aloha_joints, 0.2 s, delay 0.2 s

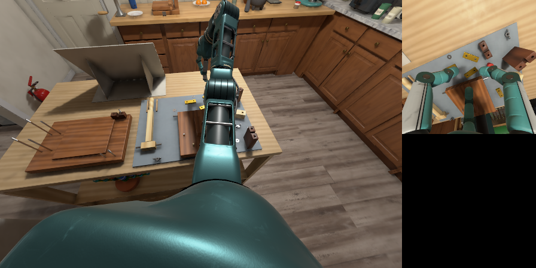R joints -14 81 44 30 -97 140, 670 199 160, 0 0 -100, -42 -91 1, 47, tips 0 -31 153, 28 16 153, -28 16 152. Torso joints 514. Base. Head 20 56. Camera 97 24 537, 52 19 -83, 34 -94 0
[-0.237, 1.413, 0.768, 0.528, -1.687, 2.442, 0.32, 0.000, -0.031, 0.153, 0.028, 0.016, 0.153, -0.028, 0.016, 0.152, 0.514, 0.000, 0.000, 0.000, 0.348, 0.979]

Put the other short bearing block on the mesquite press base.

[-0.134, 1.385, 0.571, 0.585, -1.560, 2.215, 0.32, 0.000, -0.032, 0.153, 0.028, 0.016, 0.153, -0.028, 0.016, 0.153, 0.514, 0.000, 0.000, 0.000, 0.347, 0.979]
